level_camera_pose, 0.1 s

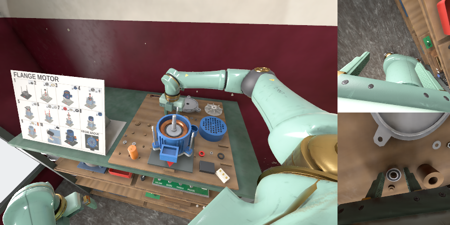R 16 446 452, 0 100 0, 93 0 -36, 46. L -333 573 69, 0 100 0, 83 0 56, 110. Base. Head -34 43. Camera 1323, 0 68 74, 100 0 0
R504612363500600500593500464046 L417643267500600500583500556110 B500500500 E500500

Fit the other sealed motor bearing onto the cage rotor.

R504611363500600500593500464022
